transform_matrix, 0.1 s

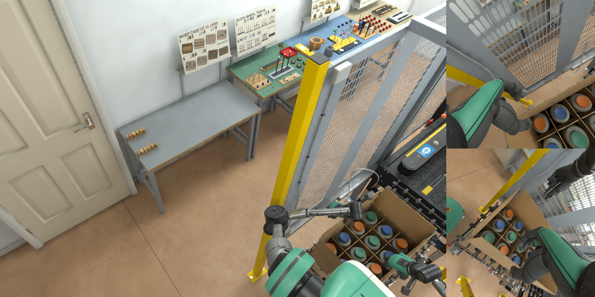R 432 -94 397, 22 -23 -95, 18 96 -20, 46, tips 15 16 124, 24 78 125, 6 77 125, -10 40 66, -22 39 59. L 486 214 397, 13 -26 -96, -19 -96 23, 47, tips 15 -16 124, 24 -78 126, 6 -78 126, -10 -40 66, -21 -39 59. Base. Camera -405 129 1765, 45 44 -78, 70 -71 1
right matrix: -0.959 0.176 0.222 0.432 0.123 0.965 -0.233 -0.094 -0.255 -0.197 -0.947 0.397; gripper: 0.046; thumb: 0.015 0.016 0.124; index: 0.024 0.078 0.125; middle: 0.006 0.077 0.125; ring: -0.010 0.040 0.066; little: -0.022 0.039 0.059
left matrix: 0.973 -0.188 0.132 0.486 -0.150 -0.955 -0.255 0.214 0.174 0.228 -0.958 0.397; gripper: 0.047; thumb: 0.015 -0.016 0.124; index: 0.024 -0.078 0.126; middle: 0.006 -0.078 0.126; ring: -0.010 -0.040 0.066; little: -0.021 -0.039 0.059
base: 0.000 0.000 0.000

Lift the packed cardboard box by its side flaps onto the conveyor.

done
